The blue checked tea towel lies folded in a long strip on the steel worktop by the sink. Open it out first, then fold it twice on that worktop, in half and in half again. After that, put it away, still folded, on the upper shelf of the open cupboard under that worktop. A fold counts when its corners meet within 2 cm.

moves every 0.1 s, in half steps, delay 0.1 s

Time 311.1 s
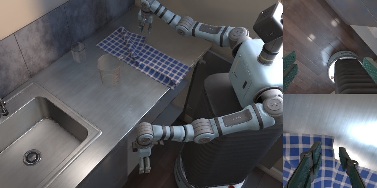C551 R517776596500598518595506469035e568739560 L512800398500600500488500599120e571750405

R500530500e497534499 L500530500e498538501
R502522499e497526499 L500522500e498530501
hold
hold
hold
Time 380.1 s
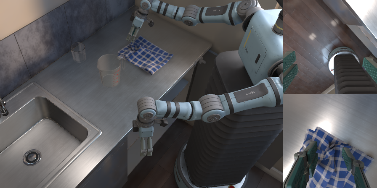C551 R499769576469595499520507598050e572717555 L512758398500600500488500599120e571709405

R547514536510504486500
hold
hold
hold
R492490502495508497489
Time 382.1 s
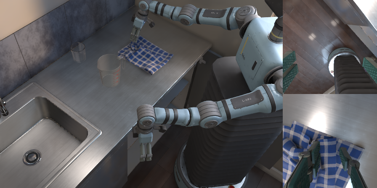C551 R502779584479598501535507594039e568717556 L512770398500600500488500599120e571719405

R500530500e503544503 L502530499e498540501
R500514500e501528504 L502514499e498524501
hold
hold
hold
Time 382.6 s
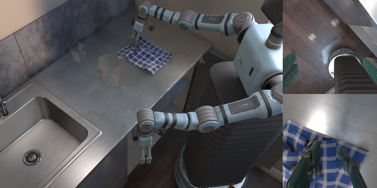C551 R502783584479598501535507594039e568725556 L512775398500600500488500599120e571727405

hold
hold
R500506500498500501500
R502510499 L500500500
R502512499499500503500
R502512499499500503500
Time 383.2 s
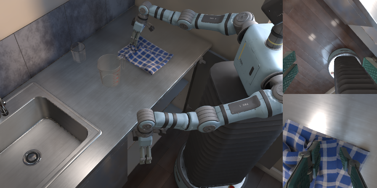C551 R503785584479598500535508593039e568725556 L512775398500600500488500599120e571727405

R502512499
R502512499498500501500
R500510500
R500508500
R500508500
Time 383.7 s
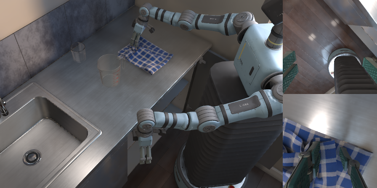C551 R503788584477597499535509593039e569726556 L512775398500600500488500599120e571727405

R500508500
R500500500
hold
hold
R500500500
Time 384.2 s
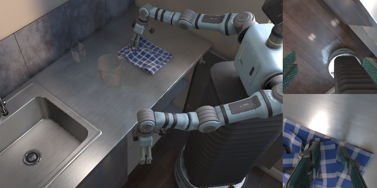C551 R503788584477597499535509593039e568725556 L512775398500600500488500599120e571727405

hold
hold
hold
R500502500500500500495
R499502498498500501500
R498500494496500501490
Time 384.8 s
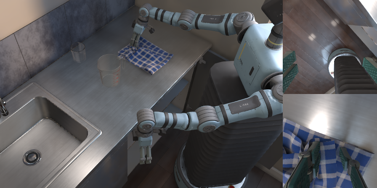C551 R503788584477597499535509593038e568725556 L512775398500600500488500599120e571727405

R498500492496500501500
R498502492494500502490
R498500492494500502490
R498500492498500501490
R497500490502500499500
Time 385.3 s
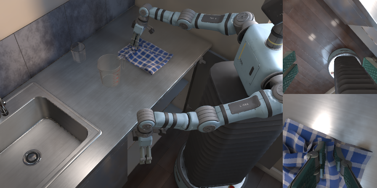C551 R502788582476597495535513593018e568724556 L512775398500600500488500599120e571727405

R497500490504500499493
R497500490
R497500490502500499495
hold
R499500496
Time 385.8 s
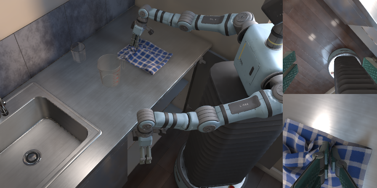C551 R501788580477597497535511593003e568727555 L512775398500600500488500599120e571727405

R499502498
hold
hold
hold
R512474511499500496500
R522452522498498494500
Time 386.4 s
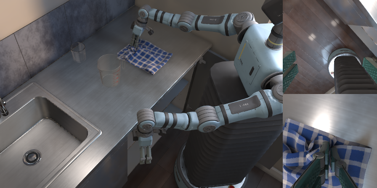C551 R501788579477597497535511593002e568727555 L512775398500600500488500599120e571727405

R519460519
R509486508497500497500
hold
hold
hold
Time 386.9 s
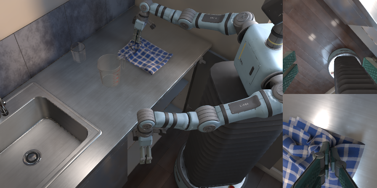C551 R504781583480598495535512593002e569724558 L512775398500600500488500599120e571727405

R500498500
R497506497
R488518489
R483524485
R481522479
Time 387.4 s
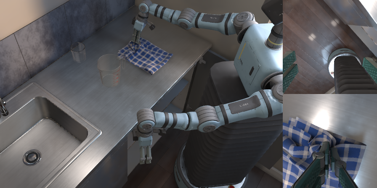C551 R503783582480598495535512593002e567723556 L512775398500600500488500599120e571727405

R486514481
hold
hold
hold
hold
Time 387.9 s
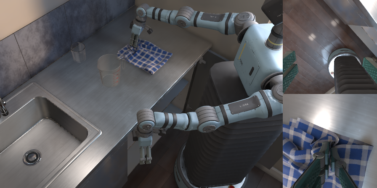C551 R500786578480598495535511593002e564718553 L512775398500600500488500599120e571727405

hold
R499500498500498500512
hold
R500500500500500500500
hold
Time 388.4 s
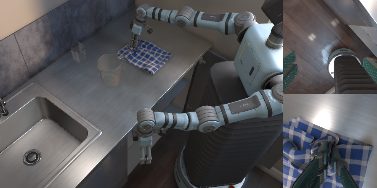C551 R500786578480598495534512593012e564718553 L512775398500600500488500599120e571727405

R500500500
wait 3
R500500500
R499502503499502503500e508512504
R499506504495502506500e516526510
R501506504494502508500
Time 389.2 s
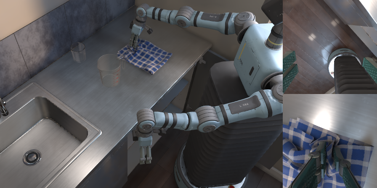C551 R500786578479598495534512593014e564719553 L512775398500600500488500599120e571727405

R503506501496502508500
R500508500497500505500
R500508500
R499506498
R499506498
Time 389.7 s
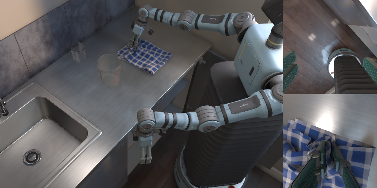C551 R500788579475596492534517592014e568725555 L512775398500600500488500599120e571727405

R500500500
hold
hold
hold
hold
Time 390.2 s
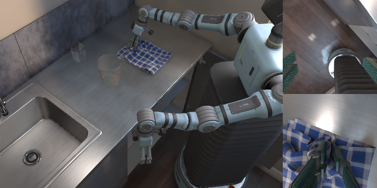C551 R500788579475596492534516592014e568725555 L512775398500600500488500599120e571727405

R500500500
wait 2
R500502500500500500504
R501502502
R502502506504500499510
R503502510506500498500
R505500509508500498509
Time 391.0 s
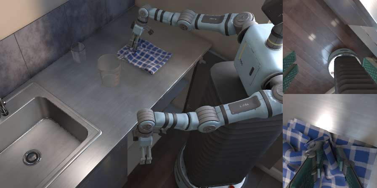C551 R501788580475597494534515593026e568725555 L512775398500600500488500599120e571727405

R504500507507500496500
R502502508505500496508
R502502508504500499500
R502502508504500499506
R502502506504500499500
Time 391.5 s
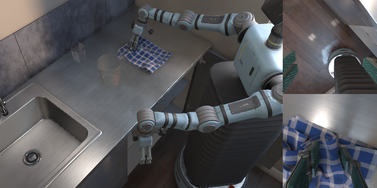C551 R501788582477597499535510593044e567725555 L512775398500600500488500599120e571727405

R501502504
hold
hold
hold
R500498500511500496503
R499494498523500493503
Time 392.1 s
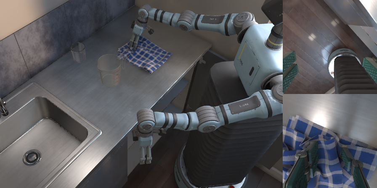C551 R502788582478597500535508593047e568725555 L512775398500600500488500599120e571727405

R498494494526500490500
R498494494524500490497
R498496494515500495500
hold
hold
